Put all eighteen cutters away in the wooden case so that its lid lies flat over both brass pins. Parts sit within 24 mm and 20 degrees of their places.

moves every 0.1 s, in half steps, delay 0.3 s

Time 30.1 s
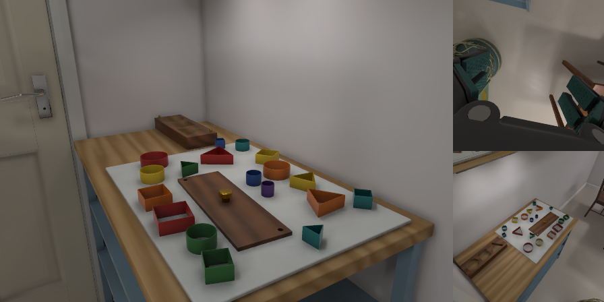C519 R432508292500600500541500409112e327427346

hold
B501500504
B504500513
R501500503 B507500526
R503500507 B510500539
B514501550
B517501559
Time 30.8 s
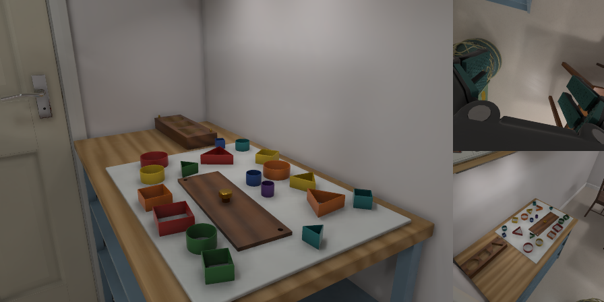C519 R435508296500600501543501410112e328427347

R502500504 B518501565
R501500503 B520501571
B521501574
B521501574
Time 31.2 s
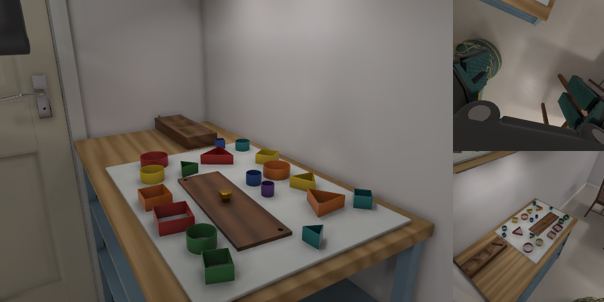C519 R451508329499600500557501418112e335427360

B520501572
B519501568
B517501561
B514501551
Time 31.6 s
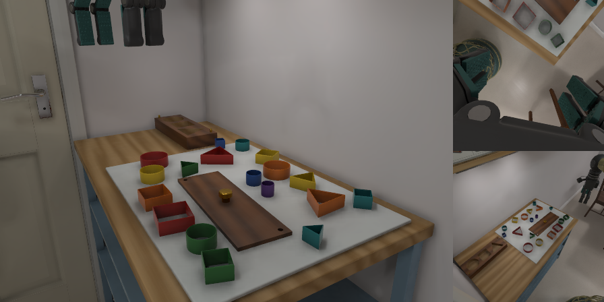C519 R463509376499600500574501433112e344427380

B511501540
R499498494 B508501527
B505500514
R499500494
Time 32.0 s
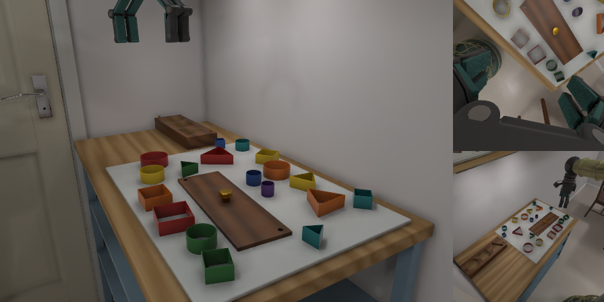C519 R464509414499600500585500447112e347427398

hold
hold
hold
hold
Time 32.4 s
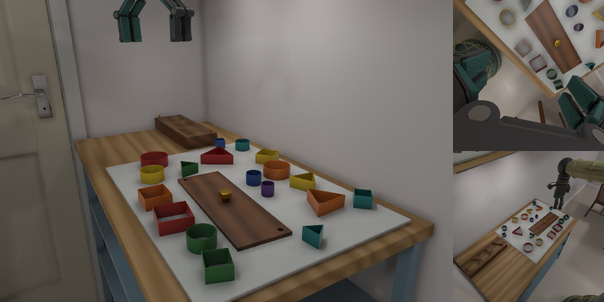C519 R464509421499600500587500450112e347427403

hold
R493520519500502500478e493512545
R487542539e489520571
R482562559500506500500e489520566
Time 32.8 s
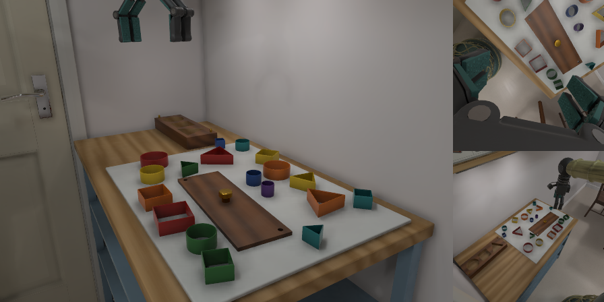C519 R464508421499600500587500450112e347427403

R479570564500510500500
R476576565500512500500
R476576572501512498500
R476576572501512498500
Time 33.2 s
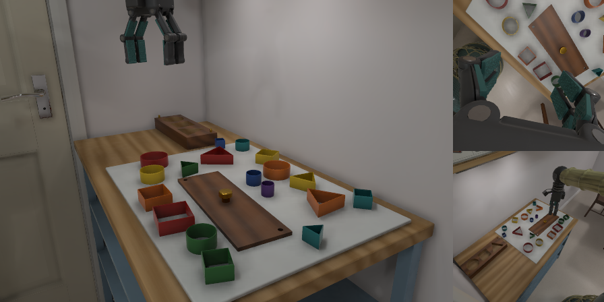C519 R461519430499600500585501447090e345431414

R476576568500512500500e501520543
R478576569500512500500
R477578571501512498500e508518536
R474578571503512499500e511516531
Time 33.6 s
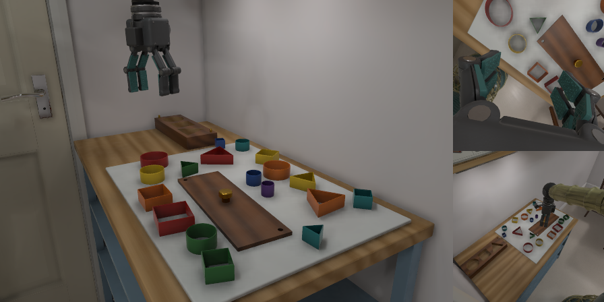C519 R456536446500600499580500439090e344435427

R475574570503512499500e522510518
R478576569500512500500e523516524
R477576566500512500500e517524537
R480570558503510499500e526516523
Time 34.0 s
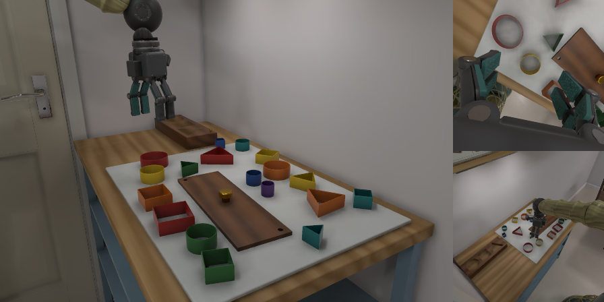C519 R451553461500600499573500432090e346440436

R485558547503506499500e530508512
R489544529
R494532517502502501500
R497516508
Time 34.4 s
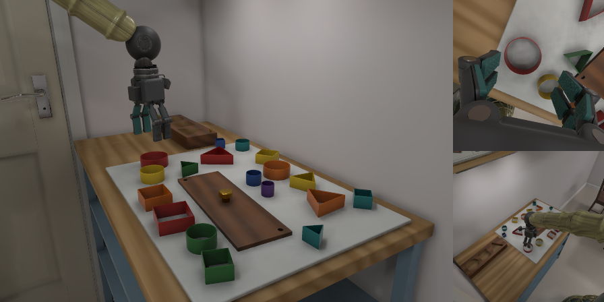C519 R446568474500600499568499427090e351444442

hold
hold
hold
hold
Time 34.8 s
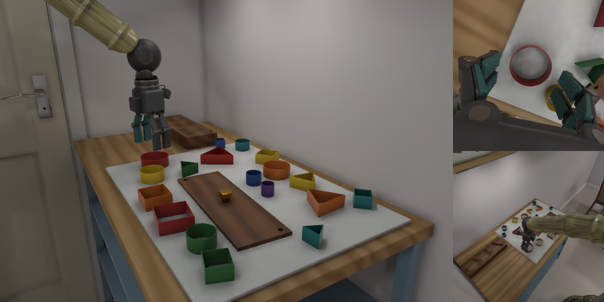C519 R445576478500600500566500425090e354446445

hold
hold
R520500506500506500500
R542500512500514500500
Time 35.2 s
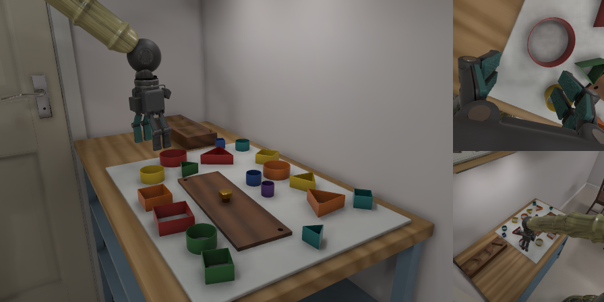C519 R445576478500600500567500425090e354446444

R555504518500518500500
R553506517501520498500
R539508513501514498500
R525510506
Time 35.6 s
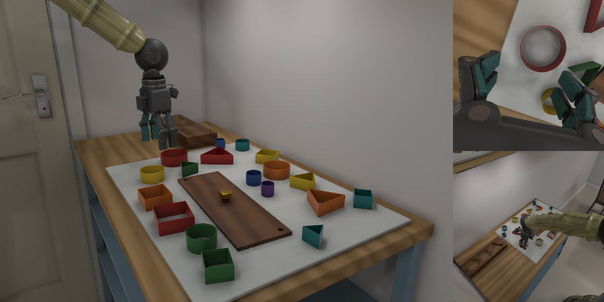C519 R451576480499600500561500421090e357448446

R511506502500502500500
R502502501
hold
hold
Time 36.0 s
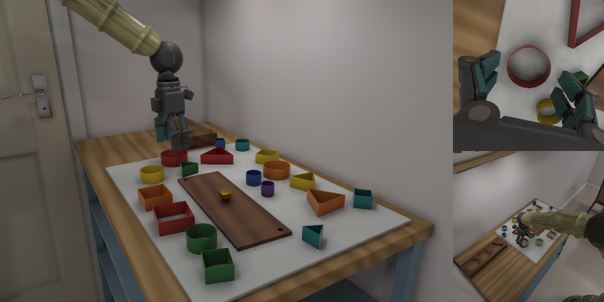C519 R459578482500600500554500416090e364452450

hold
hold
hold
R497498501
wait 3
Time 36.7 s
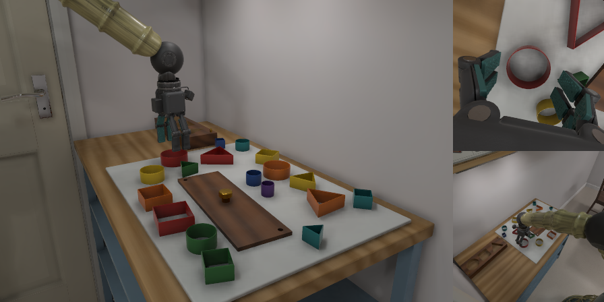C519 R459578482500600500554500416090e364452451

R502516501
R502530501
R500532500e508514514
R501524498e504510512
R498512499e504504505
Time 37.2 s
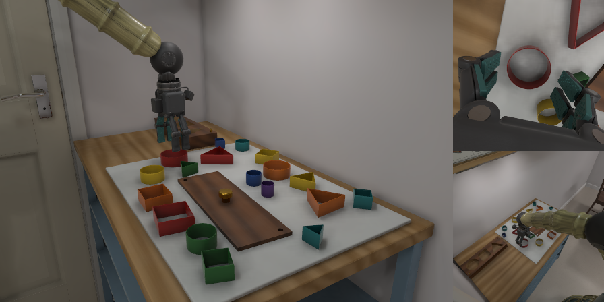C519 R459579482500600500554500416090e365452451

hold
R500500500
hold
R500500500500500500484
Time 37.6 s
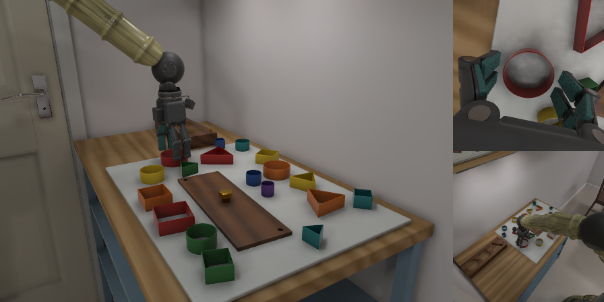C519 R459584482500600500554500416090e367455453

hold
hold
hold
R498494499
R498472499500500500496
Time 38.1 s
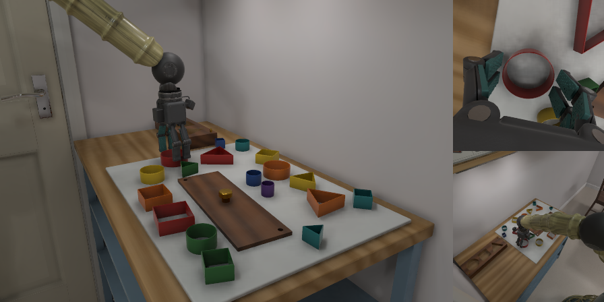C519 R459585482500600500554500416077e367455453

R498446503
R495426523
R492424547
R488448575498502499500
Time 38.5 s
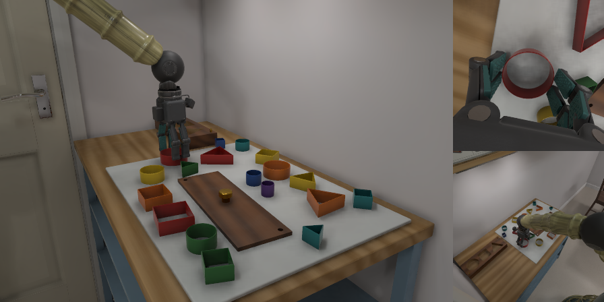C519 R459582482500600500554500416077e366454452

R484476596e494514517
R484494605500502500500e510516518
R485498604502504501500e522516514
R484500605e521522520
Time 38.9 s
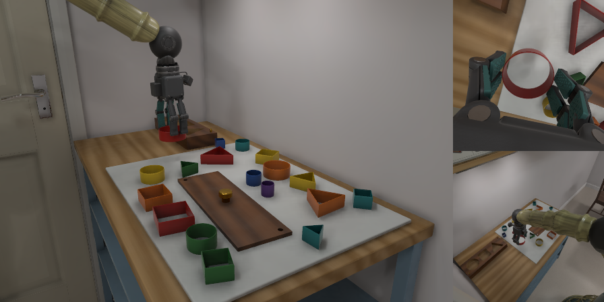C519 R458567492500600500553500415077e359452452

R482500607503502499500e513530532
R482500607e522528525
R482500604502502501500e525532528
R485500604502504501500
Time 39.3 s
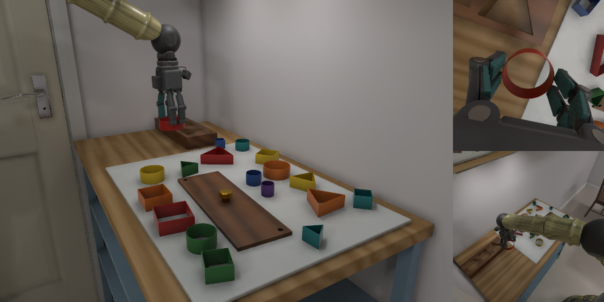C519 R454566515500600499552499414077e362457457

R484502605
R482502607503502499500
R484502605503502499500
R482502604503502499500
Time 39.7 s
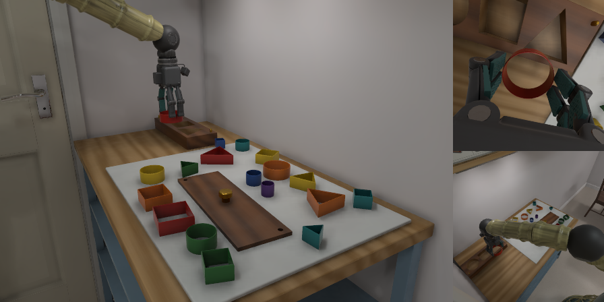C519 R450566538500600499550499413077e366465465

R483504603502504501500
R485508592
R488514575
R491518551503500499500
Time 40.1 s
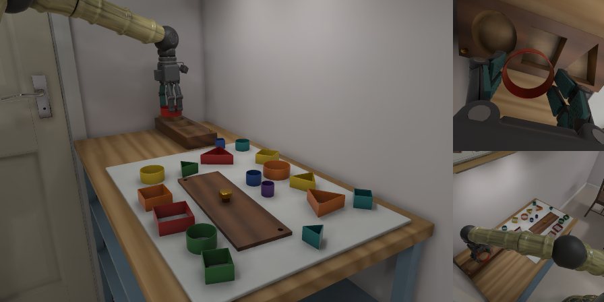C519 R447566562500600499548499412077e369478475

R495518530
R497512512
hold
hold
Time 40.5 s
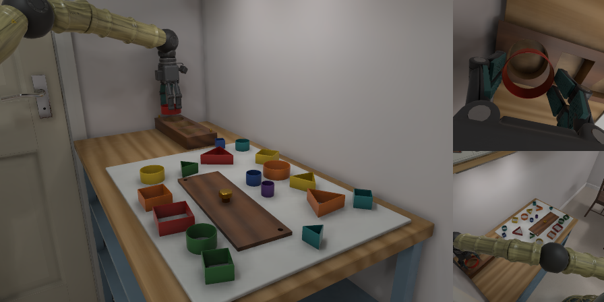C519 R444569578500600499547499412077e374492482

hold
R505510496
R511524493
R510530495
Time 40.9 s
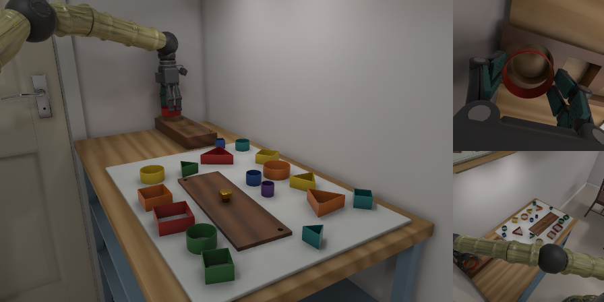C519 R444571580500600500547500412077e374493483

R504530498
R498528499
R498524499
R500514500
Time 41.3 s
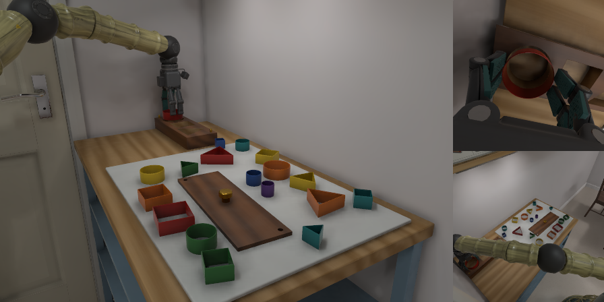C519 R445574579500600500547500412077e375494483

hold
hold
R498498499500500500514
R500500500500500500507
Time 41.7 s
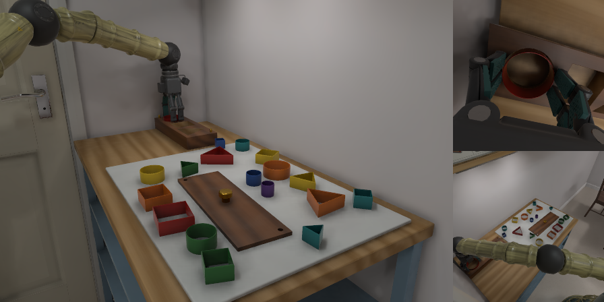C519 R446580579500600500547500412077e375496484

hold
hold
R499496497
R501476494e494492499
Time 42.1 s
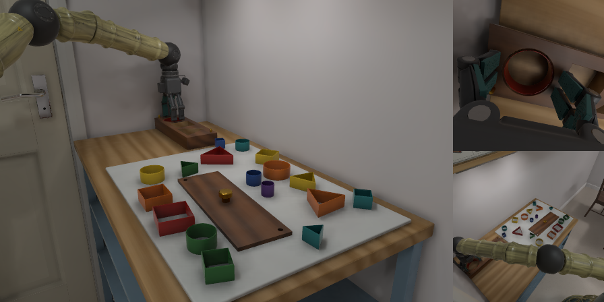C519 R446580579500600500547500412086e375496484

R510456485
R528458459
R549472429500498500500
R559488414500496500500
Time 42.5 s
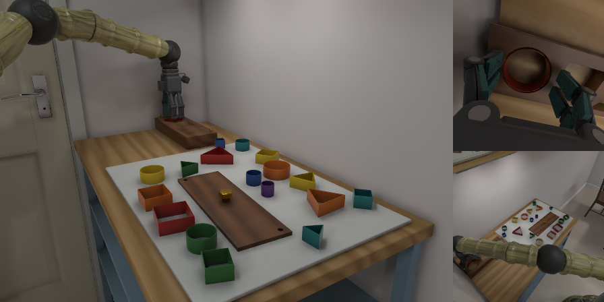C519 R446577578500600500547500412084e375495484

R559494414
R556498415498498499500
R559498414498496499500e520468468
R559498414e523470467
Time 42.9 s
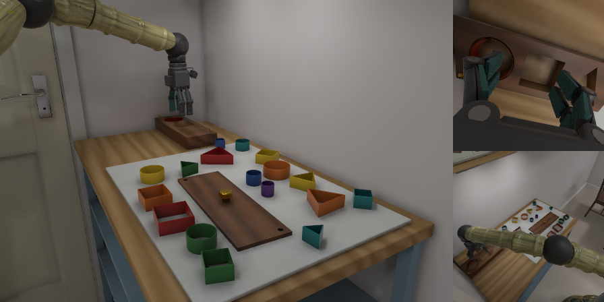C519 R457572563500600501549501413084e377485477

R559498414500496500500e527470465
R557500413
R559498414498498499500
R558498416498496499500
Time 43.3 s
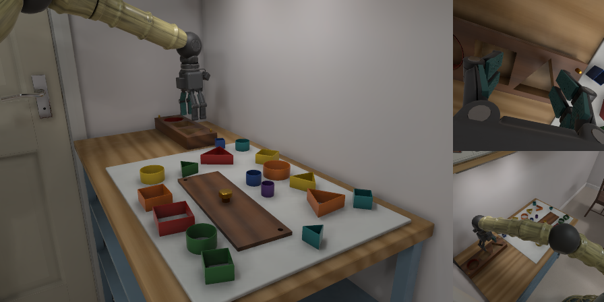C519 R470572544500600501551500414084e382477469

R558498416
R556498415498498499500
R557498413497496501500
R559498414
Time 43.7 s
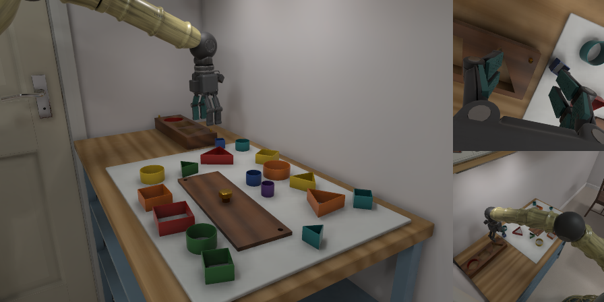C519 R483572525500600501553500415084e389471460

R559500414500498500500e536490461
R556500415500496500500e533490462
R555498416
R556498415498496499500
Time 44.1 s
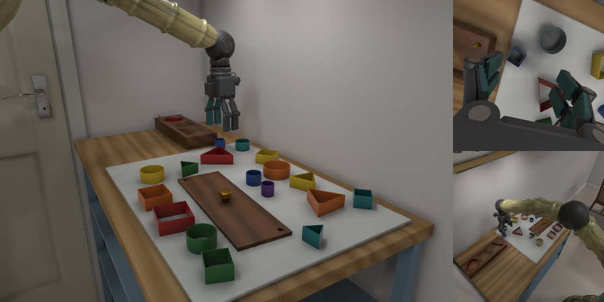C519 R495572505500600500555500417084e398467451

R559500414
R558498416500498500500
R556498415500496500500
R557500413
